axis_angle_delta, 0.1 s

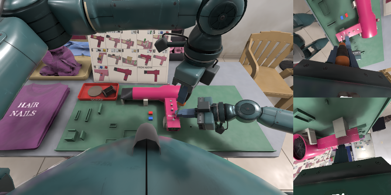R 354 -124 93, 24 86 -46, -96 27 0, 0. L 330 -109 237, 0 0 -100, 79 -62 0, 29. Base. Head 0 52. Camera 104 0 509, 62 0 -78, 0 -100 0

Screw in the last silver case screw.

right position: 0.0 -0.1 -0.3; rotation: -0.83 0.55 0.11 0.6
left position: 0.3 0.0 0.1; rotation: 0.00 0.02 1.00 29.5; gripper: 0.0
